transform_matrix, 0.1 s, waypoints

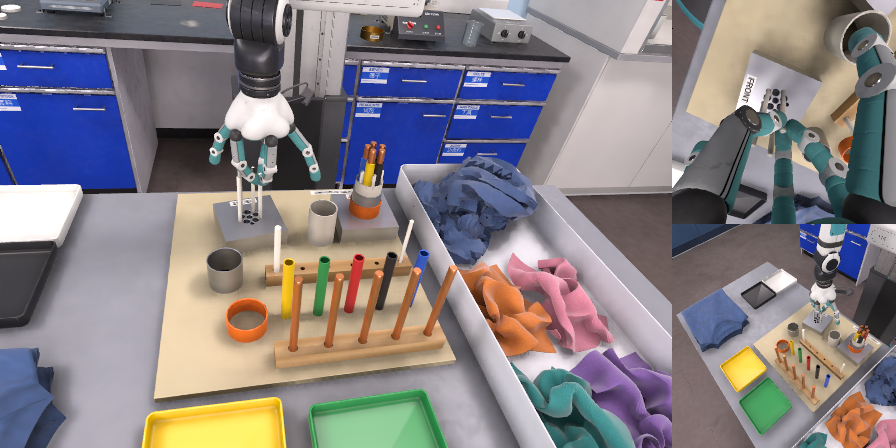R 377 -110 138, 0 0 -100, 94 -34 0, 1, tips 0 -9 146, 89 -29 145, 5 6 146, -6 7 146, -89 -29 145. Camera 995 -156 548, -74 23 -63, 21 97 11
matrix: 0.339 0.941 0.000 0.377 0.941 -0.339 0.004 -0.110 0.004 -0.002 -1.000 0.138; gripper: 0.001; thumb: 0.000 -0.009 0.146; index: 0.089 -0.029 0.145; middle: 0.005 0.006 0.146; ring: -0.006 0.007 0.146; little: -0.089 -0.029 0.145

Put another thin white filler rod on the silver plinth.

matrix: 0.339 0.941 -0.001 0.377 0.941 -0.339 0.004 -0.109 0.004 -0.002 -1.000 0.140; gripper: 0.000; thumb: 0.000 0.002 0.139; middle: -0.002 -0.002 0.139; ring: 0.000 -0.003 0.140; little: -0.089 -0.028 0.145
